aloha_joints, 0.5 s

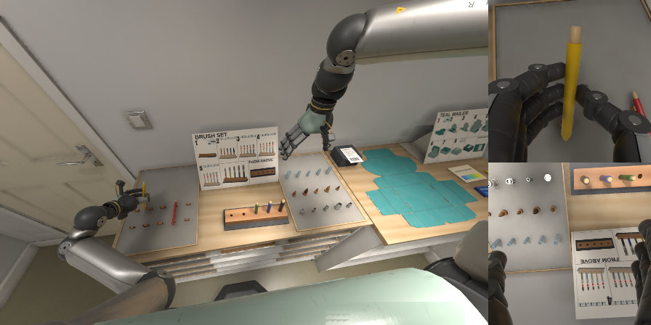R joints -38 140 45 112 -69 32 62, 493 -267 377, 0 0 -100, 0 100 0, 126, tips 0 -75 145, 23 74 147, 0 74 147, -23 74 147. L joints 17 -8 60 99 -81 -63 100, 570 385 103, 72 -18 -67, -23 -97 0, 5, tips 0 13 145, 23 -11 146, 0 -10 147, -23 -11 146. Torso joints 885. Base. Head -8 48. Camera 133 -11 750, 66 -9 -75, -14 -99 0
[0.304, -0.145, 1.045, 1.722, -1.420, -1.098, 1.740, 0.04, 0.000, 0.013, 0.145, 0.023, -0.011, 0.146, 0.000, -0.010, 0.147, -0.023, -0.011, 0.146, -0.670, 2.441, 0.784, 1.952, -1.210, 0.552, 1.085, 1.00, 0.000, -0.075, 0.145, 0.023, 0.074, 0.147, 0.000, 0.074, 0.147, -0.023, 0.074, 0.147, 0.885, 0.000, 0.000, 0.000, -0.140, 0.839]

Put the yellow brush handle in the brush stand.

[0.146, -0.157, 0.950, 1.759, -1.367, -0.729, 1.684, 0.00, 0.000, 0.001, 0.140, 0.023, -0.005, 0.144, 0.000, -0.003, 0.144, -0.023, -0.004, 0.144, -0.671, 2.441, 0.783, 1.952, -1.209, 0.551, 1.085, 1.00, 0.000, -0.075, 0.145, 0.023, 0.074, 0.147, 0.000, 0.074, 0.147, -0.023, 0.074, 0.147, 0.886, 0.000, 0.000, 0.000, -0.140, 0.839]
